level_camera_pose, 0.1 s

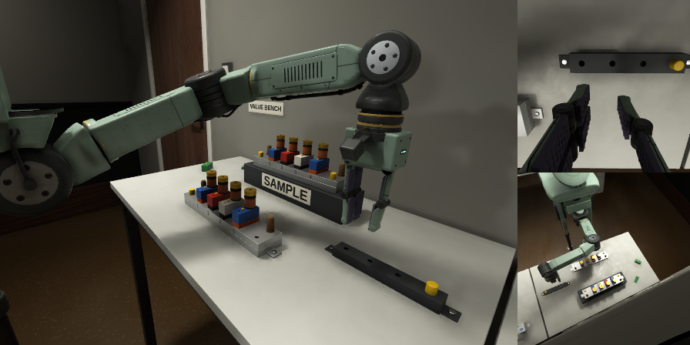R 183 206 395, -1 100 -1, 65 0 -76, 30. Base. Camera 1175, 0 32 95, 100 -1 0
R546552349499600499565500424030 B500500500

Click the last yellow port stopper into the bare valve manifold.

R559557339500600500565500424030
